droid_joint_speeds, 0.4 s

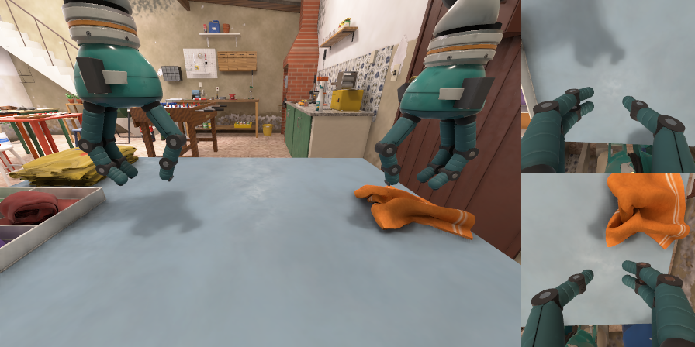R joints 82 66 -70 104 -88 86 -35, 459 -233 132, 1 0 -100, 0 -100 0, 40, tips 0 -29 145, 12 28 147, -12 28 147. L joints 99 61 -87 106 -81 78 -26, 444 164 148, 0 0 -100, 0 -100 0, 40, tips 0 29 145, 12 -28 147, -12 -28 147. Torso joints 482. Base. Head 0 24. Camera 200 0 251, 91 0 -41, 0 -100 0

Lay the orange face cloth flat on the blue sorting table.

[0.00, 0.00, 0.00, 0.00, 0.00, 0.00, 0.01, 0.68, 0.000, 0.000, 0.000, 0.000, 0.000, 0.000, 0.000, 0.000, 0.000, 0.00, 0.01, 0.00, 0.00, 0.00, 0.00, 0.00, 0.68, 0.000, 0.000, 0.000, 0.000, 0.000, 0.000, 0.000, 0.000, 0.000, 0.000, 0.018, -0.121, 0.002, 0.00, 0.00]
